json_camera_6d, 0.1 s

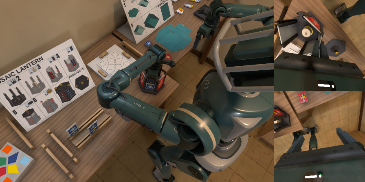R 350 -267 1123, -6 51 86, 74 -56 38, 110. L 77 -61 1099, -6 51 86, -21 83 -51, 5. Base. Camera 1039, 6 -51 -86
{"right": {"position": [0.350, -0.267, 1.123], "rotation": [-0.672, -0.656, 0.343, 0.738, -0.556, 0.382], "gripper": 0.110}, "left": {"position": [0.077, -0.061, 1.099], "rotation": [0.976, 0.211, -0.060, -0.212, 0.834, -0.509], "gripper": 0.005}, "base": [0.000, 0.000, 0.000]}

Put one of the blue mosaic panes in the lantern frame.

{"right": {"position": [0.350, -0.267, 1.123], "rotation": [-0.672, -0.656, 0.343, 0.738, -0.556, 0.383], "gripper": 0.110}, "left": {"position": [0.076, -0.059, 1.104], "rotation": [0.976, 0.210, -0.061, -0.212, 0.836, -0.507], "gripper": 0.000}, "base": [0.000, 0.000, 0.000]}
